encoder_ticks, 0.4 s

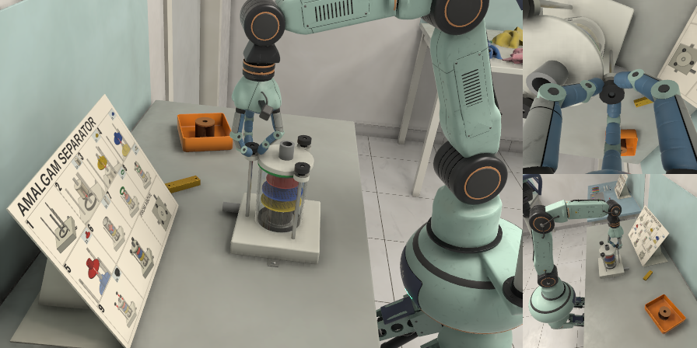R joints -6 4 89 -2 76 27, 439 43 204, 0 -1 -100, 93 -36 0, 21, tips 0 -16 145, 19 3 145, -13 14 145. Torso joints 155. Base. Camera 487 968 685, -6 -86 -51, -100 3 7
1976,2095,3057,2028,2916,2360,21,0,-16,145,19,3,145,-13,14,145,155,0,0,2048

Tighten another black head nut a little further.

1979,2088,3021,2033,2957,2356,26,0,-18,145,21,4,145,-15,15,145,155,0,0,2048
